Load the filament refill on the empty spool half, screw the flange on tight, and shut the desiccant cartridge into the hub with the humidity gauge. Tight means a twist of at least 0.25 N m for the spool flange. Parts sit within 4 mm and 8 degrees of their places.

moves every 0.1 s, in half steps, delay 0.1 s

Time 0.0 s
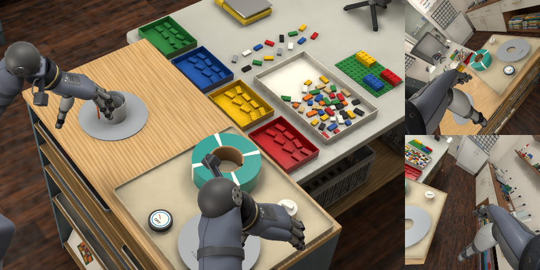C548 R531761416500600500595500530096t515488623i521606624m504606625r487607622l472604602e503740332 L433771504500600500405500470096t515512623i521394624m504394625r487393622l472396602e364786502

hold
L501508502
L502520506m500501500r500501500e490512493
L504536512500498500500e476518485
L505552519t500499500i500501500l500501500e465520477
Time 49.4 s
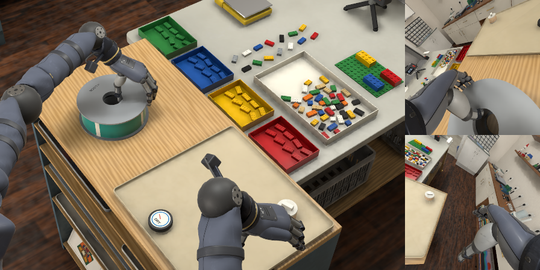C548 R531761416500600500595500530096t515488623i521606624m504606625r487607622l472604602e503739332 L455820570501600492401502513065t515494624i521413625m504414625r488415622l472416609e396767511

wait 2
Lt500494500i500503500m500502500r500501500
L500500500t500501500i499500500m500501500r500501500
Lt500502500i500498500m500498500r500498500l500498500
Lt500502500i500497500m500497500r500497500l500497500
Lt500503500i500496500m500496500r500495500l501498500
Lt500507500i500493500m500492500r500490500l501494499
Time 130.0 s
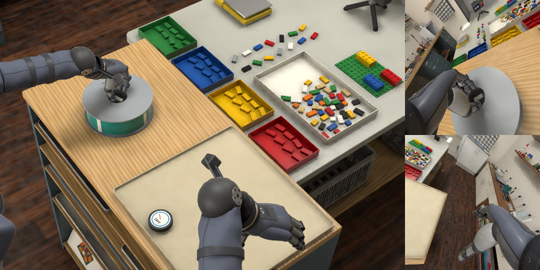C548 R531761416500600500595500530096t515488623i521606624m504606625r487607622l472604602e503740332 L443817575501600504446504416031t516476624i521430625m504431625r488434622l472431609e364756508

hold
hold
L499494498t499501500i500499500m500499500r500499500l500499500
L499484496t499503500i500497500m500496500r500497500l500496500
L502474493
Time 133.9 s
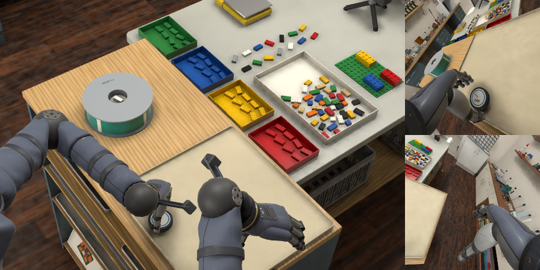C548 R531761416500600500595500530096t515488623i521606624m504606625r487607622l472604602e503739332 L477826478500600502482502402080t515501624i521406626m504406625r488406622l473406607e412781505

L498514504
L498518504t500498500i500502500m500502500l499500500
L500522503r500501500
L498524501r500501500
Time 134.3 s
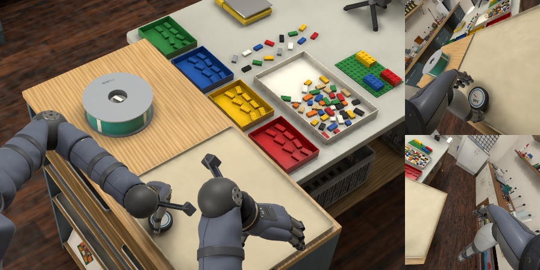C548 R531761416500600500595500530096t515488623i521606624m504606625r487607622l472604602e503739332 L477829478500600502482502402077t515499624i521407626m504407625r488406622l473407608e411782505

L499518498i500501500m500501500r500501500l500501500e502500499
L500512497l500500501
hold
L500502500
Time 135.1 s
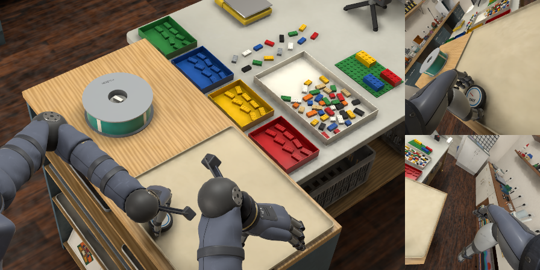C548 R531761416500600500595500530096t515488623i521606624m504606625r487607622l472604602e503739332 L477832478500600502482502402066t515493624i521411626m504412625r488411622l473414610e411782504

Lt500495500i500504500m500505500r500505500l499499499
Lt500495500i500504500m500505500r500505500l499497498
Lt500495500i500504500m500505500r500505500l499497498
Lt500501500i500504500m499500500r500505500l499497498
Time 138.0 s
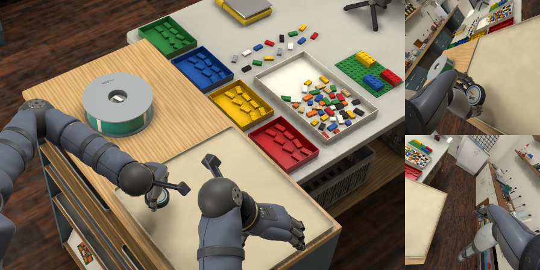C548 R531761416500600500595500530096t515488623i521606624m504606625r487607622l472604602e503739332 L475818487500600501478501403054t515486624i521417625m504417625r488423622l472412609e405775508

L473480576500512500500
L469486587500512500500
L466490594500512500500
L466492597500514500500
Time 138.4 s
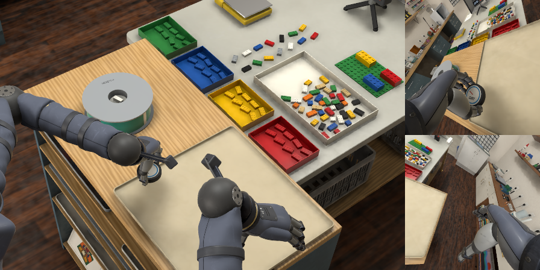C548 R531761416500600500595500530096t515488623i521606624m504606625r487607622l472604602e503739332 L468814504499600501469501405054t515486624i521417625m504417625r488423622l472412609e389768511

L464494598500514500500
L463496596500514500500
L466496597500514497500
L467496601500514497500
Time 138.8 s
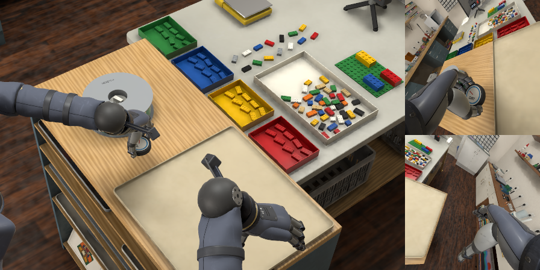C548 R531761416500600500595500530096t515488623i521606624m504606625r487607622l472604602e503739332 L461813525499600501459500409054t515486624i521417625m504417625r488423622l472412609e372760510

L465496602502514499500
L463496599502514499500
L460496596500514500500
L461498593500512500500
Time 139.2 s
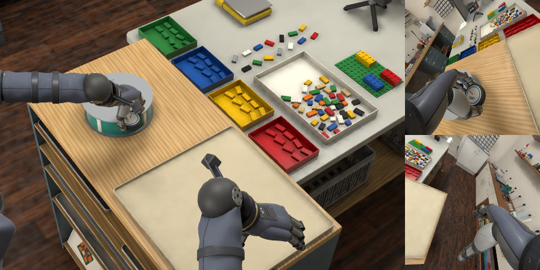C548 R531761416500600500595500530096t515488623i521606624m504606625r487607622l472604602e503739332 L453812547499600501450501414054t515486624i522417625m504417625r488423622l472412609e363754507

L464500588502512499500
L468508580502510499500
L474512571500508500500
L481514557501508502500
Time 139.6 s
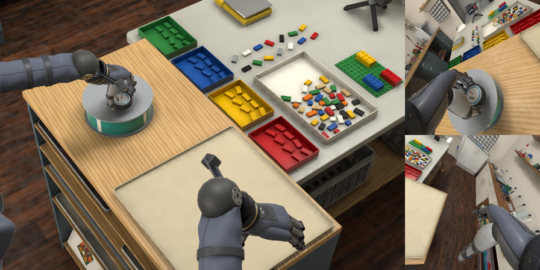C548 R531761416500600500595500530096t515488623i521606624m504606625r487607622l472604602e503739332 L446813565500600501443501418054t515486624i522417625m504417625r488423622l472412609e361753507

L487512545503506500500
L492508529502504499500
L493504518
L496500508
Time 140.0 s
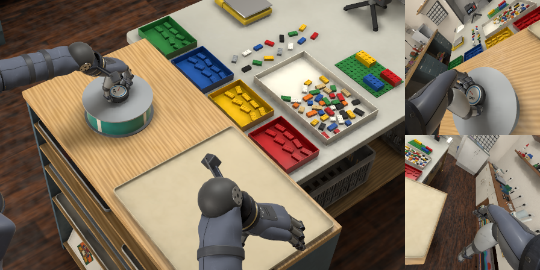C548 R531761416500600500595500530096t515488623i521606624m504606625r487607622l472604602e503739332 L443816574500600501439501421054t515486624i522417625m504417625r488423622l472412609e363755508

hold
hold
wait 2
L497500500
hold
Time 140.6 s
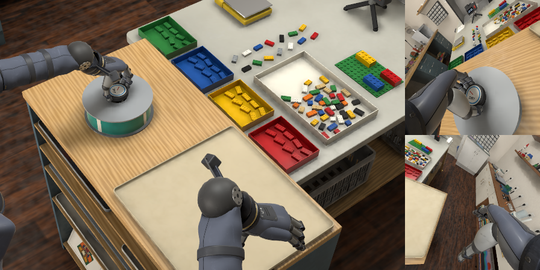C548 R531761416500600500595500530096t515488623i521606624m504606625r487607622l472604602e503739332 L443816574500600502439501420054t515486624i522417625m504417625r488423622l472412609e364755508

L499502498
L499504498
L500504500
L502504499
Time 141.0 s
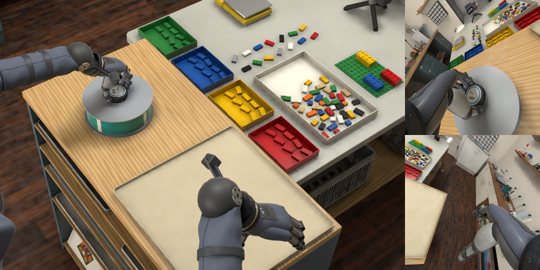C548 R531761416500600500595500530096t515488623i521606624m504606625r487607622l472604602e503739332 L442816574500600502439501420054t515486624i522417625m504417625r488423622l472412609e364755508

L502504499
L500504497
L499504498
hold
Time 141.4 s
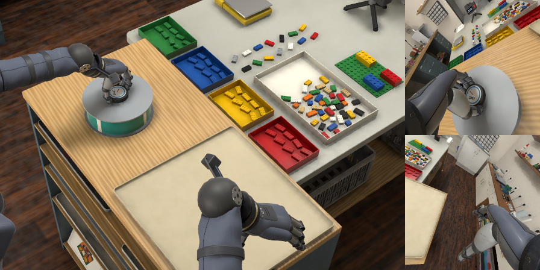C548 R531761416500600500595500530096t515488623i521606624m504606625r487607622l472604602e503739332 L443817574500600502439501420054t515486624i522417625m504417625r488423622l472412609e364755508

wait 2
L500502497t502474494i498515498m500510498
Lt503467492i498519498m500512498
L499504498t503466491i499519497
L500506500t503466491i499521497m501513498r500501500
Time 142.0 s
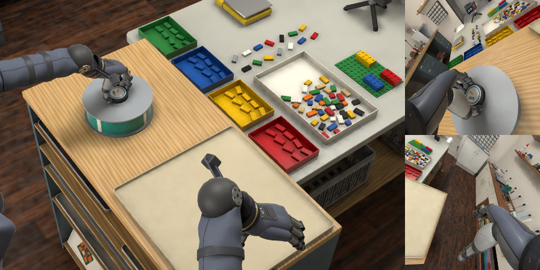C548 R531761416500600500595500530096t515488623i521606624m504606625r487607622l472604602e503739332 L443818574500600502439501420053t515485624i521417625m504417625r488423622l472412609e364755508

L500510500m501514497
L502512499
L500514500
L501516502
L501518502
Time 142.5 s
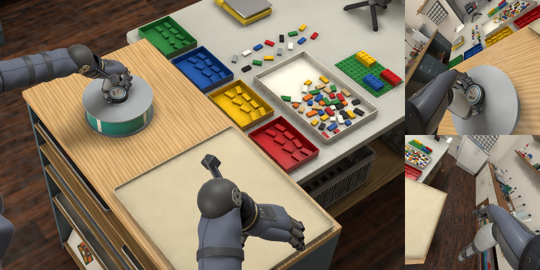C548 R530761416500600500595500530096t515488623i521606624m504606625r487607622l472604602e503739332 L443818574500600501439501420053t515484624i520417625m503417626r488424622l472412609e364755508

hold
hold
Lt503464489i500523496m501515497
L498520501t503463489
L500522503i499524496
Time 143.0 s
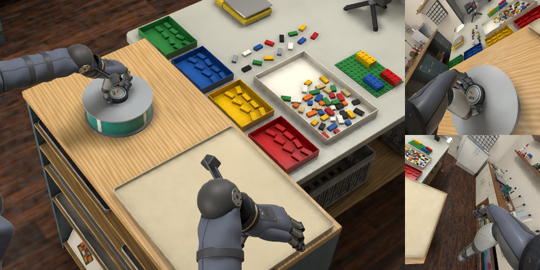C548 R530761416500600500595500530096t515488623i521606624m504606625r487607622l472604602e503739332 L443818574500600501440501420053t515485624i521417625m503417625r488424622l472412609e364755508

L501526502l500499500
L501528502
L501530502i500522496m501514497
hold
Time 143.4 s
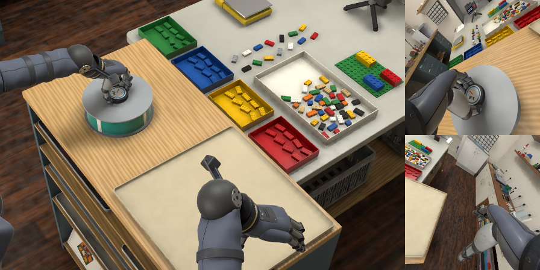C548 R530761415500600500595500530096t515488623i521606624m504606625r487607622l472604602e503739332 L443818574500600501440501420053t515485624i520417625m503417625r488424622l472411609e364755508

L501532502t503462489l500501500
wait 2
L501528502l500502500
L501526502501502502500
L501520502
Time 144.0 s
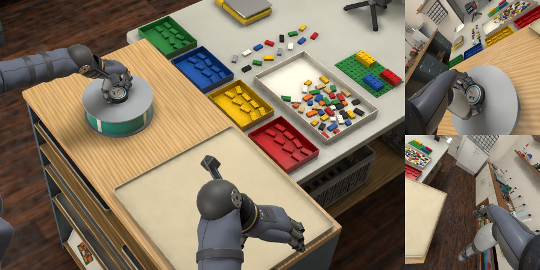C548 R530761415500600500595500530096t515488623i521606624m504606625r487607622l472604602e503739332 L442818574500600501440501420052t515484624i522417625m504417625r488424622l472413609e364756508

L501516502l500501500
L501510502
L501504502
L501502502l500501500
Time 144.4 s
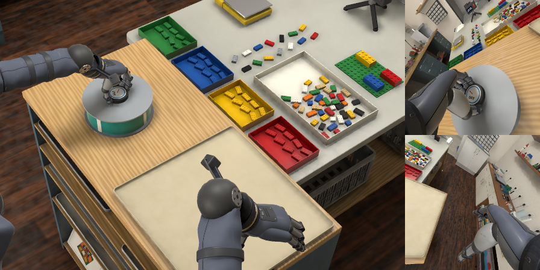C548 R530761416500600500595500530096t515488623i521606624m504606625r487607622l472604602e503739332 L443818574500600501439501420052t515484624i522417625m504417625r488424622l472415609e364755508

L500500500t502471493i499517498m501510498
L500500500t501490499i500506500m500504500
Lt500501500i500499500m500499500r500499500l500498500
Lt500502500i500498500m500498500r500497500l501499500
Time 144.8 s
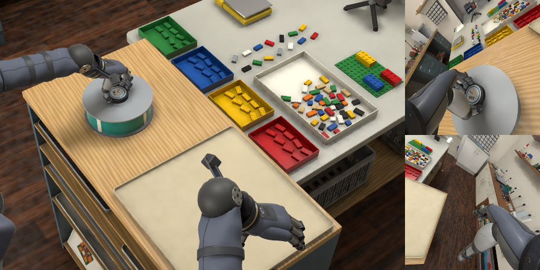C548 R531761416500600500595500530096t515488623i521606624m504606625r487607622l472604602e503739332 L443818574500600501439501421053t515485624i522417625m504416625r488424622l472416609e364755508

Lt500503500i500497500m500497500r500496500l500496500
Lt500504500i500496500m500496500r500495500l500498500
Lt500515500i500490500m500490500r500486500l500492498
Lt500516500i499493500m500493500r500488500l500493497
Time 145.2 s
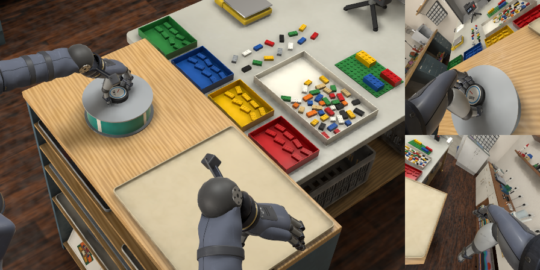C548 R531761416500600500595500530096t515488623i521606624m504606625r487607622l472604602e503739332 L443818574500600502439501421060t515488624i522413625m504413626r488420622l472412609e364755508

Lt500513499i499499500m500498500l500496499
Lt500502500
Lt500496500m501502500
hold
